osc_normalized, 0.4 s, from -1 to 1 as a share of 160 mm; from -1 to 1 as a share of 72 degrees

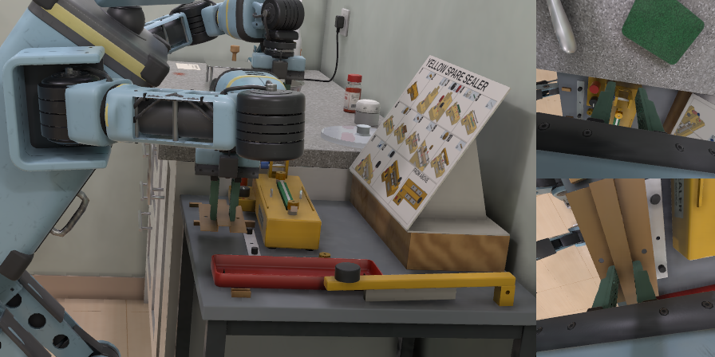R 331 -112 64, 0 0 -100, 100 0 0, 22. L 452 259 187, 0 -1 -100, 100 -1 0, 29. Base. Camera 217 -1636 536, 12 96 -25, 99 -10 9

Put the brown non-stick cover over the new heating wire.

[0.346, 0.303, 0.243, 0.000, 0.000, 0.000, 0.99, 0.000, 0.000, 0.000, 0.000, 0.000, 0.000, 0.46, 0.000, 0.000, 0.000]
